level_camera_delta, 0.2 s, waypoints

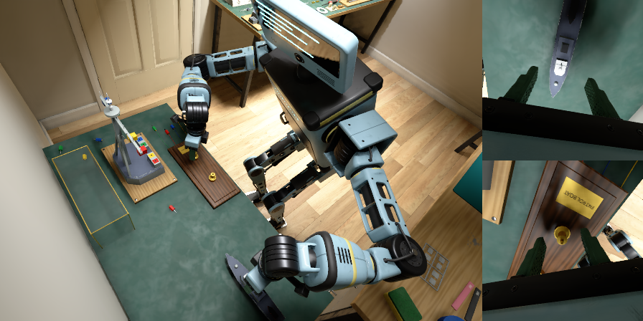R -43 825 634, 0 100 0, 18 0 98, 55. L 176 748 163, 0 100 0, -75 0 -66, 74. Base. Camera 889, 13 80 59, 99 -17 0

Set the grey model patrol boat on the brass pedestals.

R500473509500495500500 L500500500 B500500500
